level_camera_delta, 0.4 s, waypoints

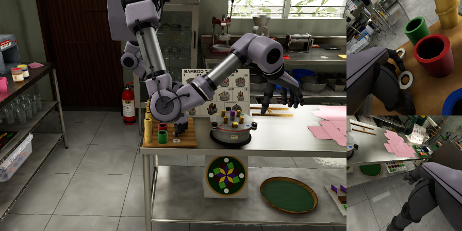R 337 392 905, 0 100 0, 84 0 55, 96, tips 15 -12 123, 26 105 124, 5 106 125, -16 106 122, -40 102 103. L 24 798 1453, 0 100 0, -15 0 99, 30, tips 15 -15 108, 24 -77 109, 5 -44 75, -11 -40 66, -27 -38 60. Base. Camera 806, 0 43 90, 100 0 0

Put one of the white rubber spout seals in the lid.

R500500500t500500500i500500500r500500500 L500500500500500500492t500495500i500505500m500500500r500500500l500500500 B500500500
